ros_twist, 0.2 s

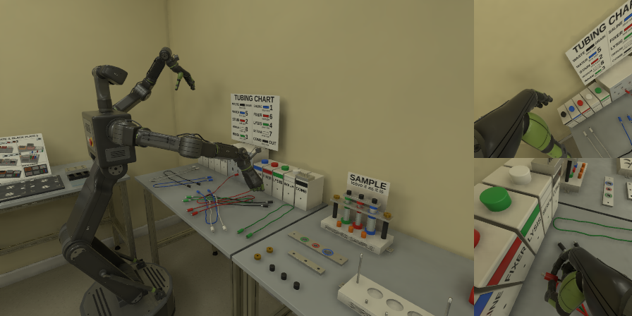R 599 -478 902, 44 38 -81, 0 -91 -42, 2, tips 18 34 106, 20 56 108, 7 45 62, -11 44 55, -22 42 50. L 518 104 1407, 0 0 -100, -100 0 0, 96, tips 15 12 123, 21 -106 124, 4 -106 125, -13 -107 122, -28 -104 102. Base. Camera -270 -1408 1445, 59 75 -28, 78 -62 -1

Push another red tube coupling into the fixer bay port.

right_twist: {linear: {x: 0.066, y: -0.005, z: -0.014}, angular: {x: -0.01, y: 0.18, z: 0.00}}
right_gripper: {position: 0.000}
right_thumb: {thumb_x: 0.000, thumb_y: 0.000, thumb_z: 0.000}
right_index: {index_x: 0.000, index_y: 0.000, index_z: 0.000}
right_middle: {middle_x: 0.000, middle_y: 0.000, middle_z: 0.000}
right_ring: {ring_x: 0.000, ring_y: 0.000, ring_z: 0.000}
right_little: {little_x: 0.000, little_y: 0.000, little_z: 0.000}
left_twist: {linear: {x: -0.003, y: 0.000, z: 0.001}, angular: {x: 0.00, y: 0.00, z: 0.00}}
left_gripper: {position: 0.096}
left_thumb: {thumb_x: 0.000, thumb_y: 0.000, thumb_z: 0.000}
left_index: {index_x: 0.000, index_y: 0.000, index_z: 0.000}
left_middle: {middle_x: 0.000, middle_y: 0.000, middle_z: 0.000}
left_ring: {ring_x: 0.000, ring_y: 0.000, ring_z: 0.000}
left_little: {little_x: 0.000, little_y: 0.000, little_z: 0.000}
cmd_vel: {linear: {x: 0.000, y: 0.000}, angular: {z: 0.00}}
